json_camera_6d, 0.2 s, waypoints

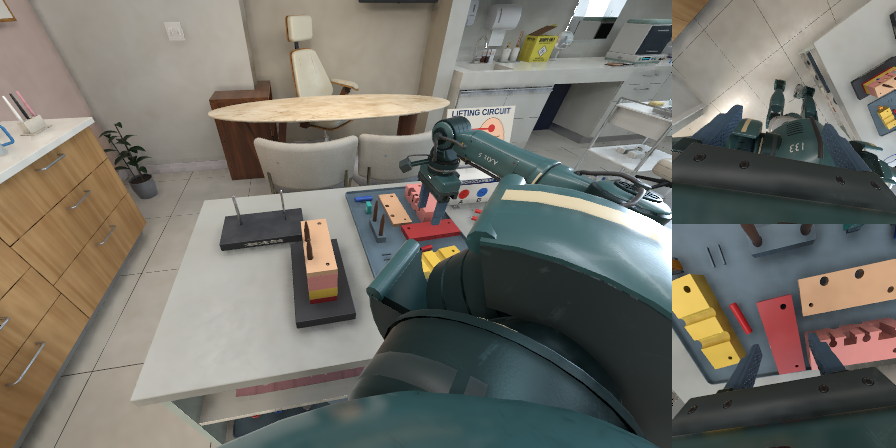R 244 -32 694, 0 77 64, -20 -63 75, 65. L -260 24 -42, 0 77 64, 62 -51 60, 110. Base. Head -52 40. Camera 1378, 0 -77 -64
{"right": {"position": [0.244, -0.032, 0.694], "rotation": [-0.979, 0.129, -0.155, -0.202, -0.629, 0.751], "gripper": 0.065}, "left": {"position": [-0.260, 0.024, -0.042], "rotation": [-0.788, -0.396, 0.472, 0.616, -0.507, 0.603], "gripper": 0.110}, "base": [0.000, 0.000, 0.000], "head": [-0.906, 0.697]}

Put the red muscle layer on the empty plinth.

{"right": {"position": [0.244, -0.022, 0.700], "rotation": [-0.979, 0.129, -0.155, -0.202, -0.628, 0.751], "gripper": 0.065}, "left": {"position": [-0.260, 0.024, -0.042], "rotation": [-0.788, -0.396, 0.472, 0.616, -0.507, 0.603], "gripper": 0.110}, "base": [0.000, 0.000, 0.000], "head": [-0.906, 0.697]}
